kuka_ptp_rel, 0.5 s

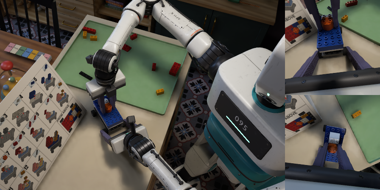R joints -46 103 44 117 -83 84 125, 372 -383 96, 0 0 -100, -100 -1 0, 31. L joints 75 -12 -102 72 85 -27 -8, 372 -330 19, -1 -77 -64, -100 1 0, 89. Torso joints 354. Base. Camera 658 230 1110, -34 -48 -81, -85 52 5

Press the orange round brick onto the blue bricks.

R: PTP_REL {A1 0.37, A2 -0.78, A3 -0.23, A4 0.08, A5 -0.35, A6 0.38, A7 -0.47}
R: GRIP(0.0)
L: PTP_REL {A1 0.03, A2 0.00, A3 -0.02, A4 0.04, A5 -0.06, A6 0.01, A7 0.09}
L: GRIP(79.7)
